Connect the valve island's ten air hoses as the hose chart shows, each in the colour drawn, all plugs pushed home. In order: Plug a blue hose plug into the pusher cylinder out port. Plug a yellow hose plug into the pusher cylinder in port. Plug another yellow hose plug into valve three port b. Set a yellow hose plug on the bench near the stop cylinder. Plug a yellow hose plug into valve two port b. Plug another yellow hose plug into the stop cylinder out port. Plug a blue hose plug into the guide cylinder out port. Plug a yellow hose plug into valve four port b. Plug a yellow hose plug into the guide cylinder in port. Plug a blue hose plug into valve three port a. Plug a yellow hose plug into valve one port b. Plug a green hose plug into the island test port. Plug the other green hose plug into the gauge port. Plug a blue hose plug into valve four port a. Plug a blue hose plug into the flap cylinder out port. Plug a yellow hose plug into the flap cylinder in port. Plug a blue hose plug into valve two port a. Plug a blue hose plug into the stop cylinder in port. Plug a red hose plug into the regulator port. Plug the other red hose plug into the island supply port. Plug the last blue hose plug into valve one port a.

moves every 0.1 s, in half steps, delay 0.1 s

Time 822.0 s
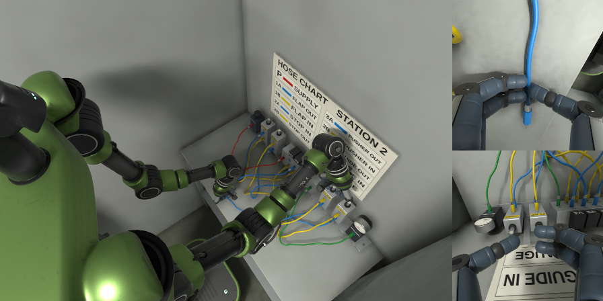C558 R568749355507600505446500584018t500482630i512516631m488517631e492710309 L463821383504600503427505432000t500509630i512491632m488492632e399734363

Li500504499m500507499
Lt500498499i500503498m500503498
Lt500494497i500504497m500504497
Lt500491496i500506496m500505496
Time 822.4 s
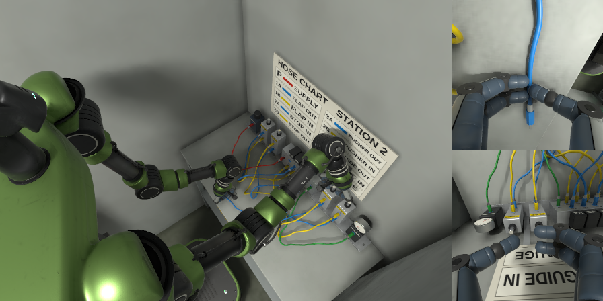C558 R568749355507600505446500584018t500482630i512516631m488517631e492710309 L463821383504600503427505432000t500510630i512493632m488494632e399734364

Lt500491495i500507496m500506496
hold
L500502500502500498500
L500498498502502498500
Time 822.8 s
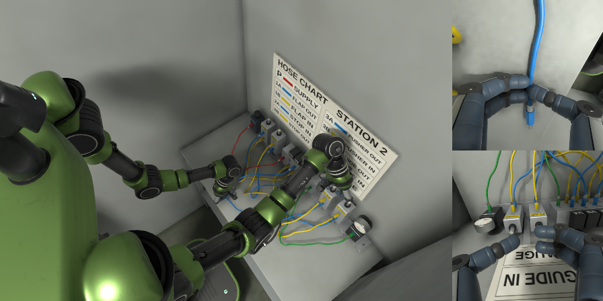C558 R568749355507600505446500584018t500482630i512516631m488517631e492710309 L463821383504600503427505432000t500508629i512494631m488494631e399734363

L500494498503506496500m500506496
L500486498505510493500
L500482498507512491500
L504480500507514489500
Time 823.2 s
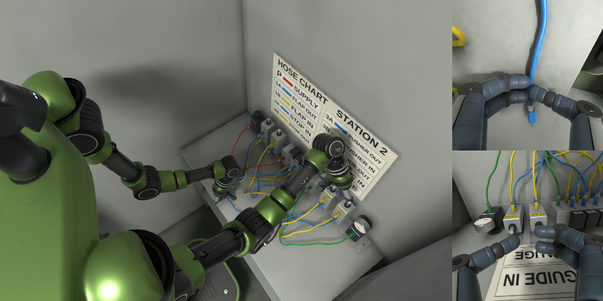C558 R568749355507600505446500584018t500482630i512516631m488517631e492710309 L463820383507600505424509435000t500508629i512494631m488494631e397734363

L508480503507514491500
L511484505507510493500
L511488505505508495500
L509490505503506496500
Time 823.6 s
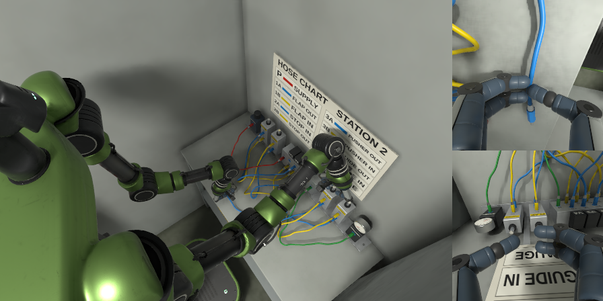C558 R568749355507600505446500584018t500482630i512516631m488517631e492710309 L465817383513599509420515441000t500508629i512494631m488494631e394734361

hold
L500496500502502498500
hold
hold
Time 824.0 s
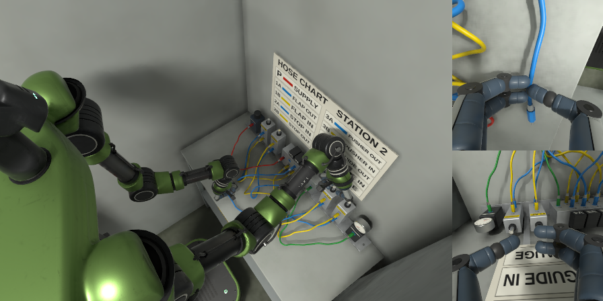C558 R568749355507600505446500584018t500482630i512516631m488517631e492710309 L466816384515598510419518444000t500508629i512494631m488494631e393734361

L500498500
L500496500
L502488500504504500500
L504476498508510499500
L510460497514516498500
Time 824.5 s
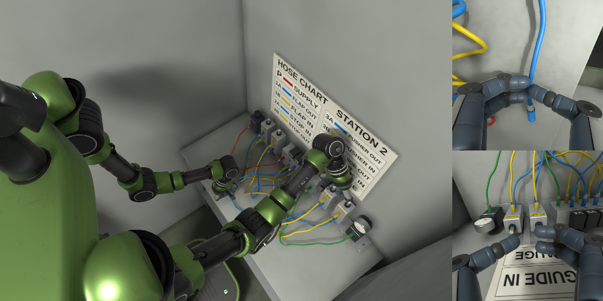C558 R568749355507600505446500584018t500482630i512516631m488517631e492710309 L467815384515598511419518445000t500508629i512494631m488494631e393734361

L514448496520522496500
L518444496523526493500
L520446498523528493500
L522450497521528493500
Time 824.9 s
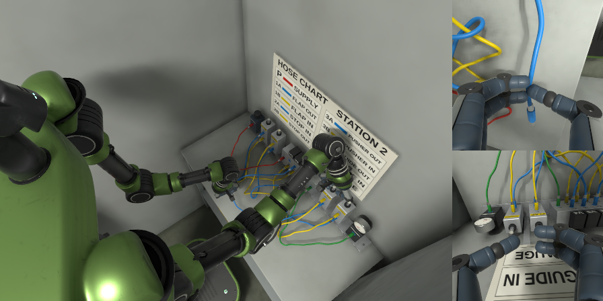C558 R568749355507600505446500584018t500482630i512516631m488517631e492710309 L469807384519596519413526457000t500508629i512494631m488494631e391735360

L524456497521530493500
L524462499519532494500
L526464501517532494500
L529466504514532496500
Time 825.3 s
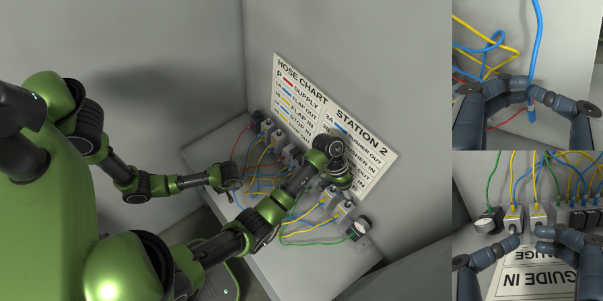C558 R568749355507600505446500584018t500482630i512516631m488517631e492710309 L474799384528592527408534478000t500508629i512494631m488494631e389735359

L533466506512534499500
L535466510510536501500
L537468509508536503500
L540470511505536505500
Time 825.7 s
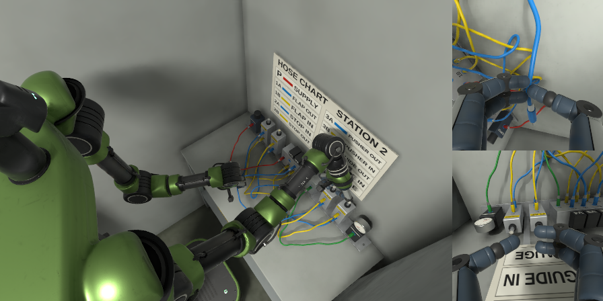C558 R568749355507600505446500584018t500482630i512516631m488517631e492710309 L480793385535590527407536501000t500508629i512494631m488494631e391735359

L537474509503536508500
L536478512499534508500
L534482512495534509500
L534484512491534509500
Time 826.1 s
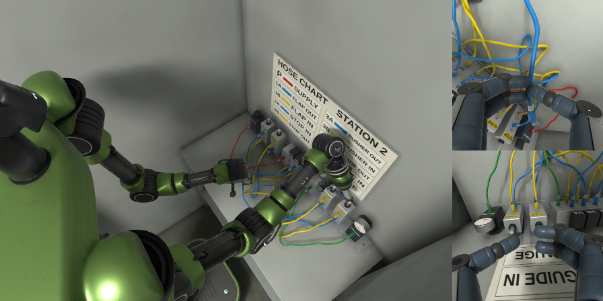C558 R568749355507600505446500584018t500482630i512516631m488517631e492710309 L487788387536591521408532522000t500508629i512494631m488494631e397734360

L532486512489534509500
L532486514489534509500
L532486516491534505500
L534486516492534501500
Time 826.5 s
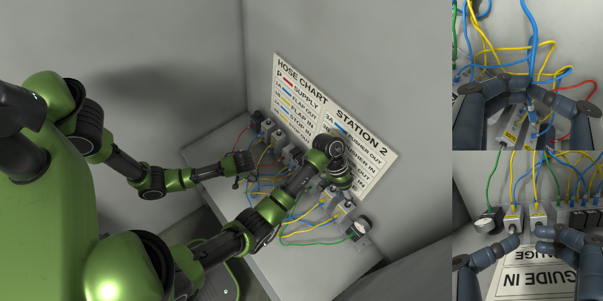C558 R568749355507600505446500584018t500482630i512516631m488517631e492710309 L493786389534594507413528540000t500508629i512494631m488494631e405733362

L534488516494536497500
L534488514493536495500
L534490516493536495500
L536492516493536495500
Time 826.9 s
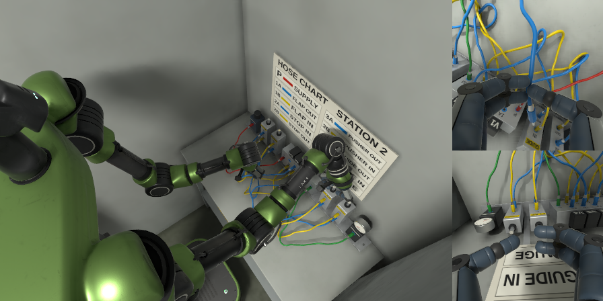C558 R568749355507600505446500584018t500482630i512516631m488517631e492710309 L500784392534594495424531557000t500508629i512494631m488494631e410731364

L538494517493536495500
L541496519495536495500
L543498519495536493500
L547498520495534491500
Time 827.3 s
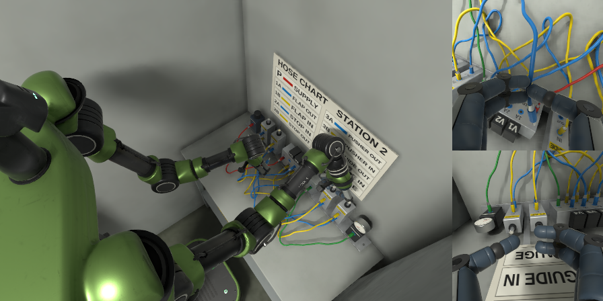C558 R568749355507600505446500584018t500482630i512516631m488517631e492710309 L507783395534592483439536571000t500508629i512494631m488494631e416729367

L549500522497534490500
L547500522497530490500
L539504521499526490500
L528504515499518492500
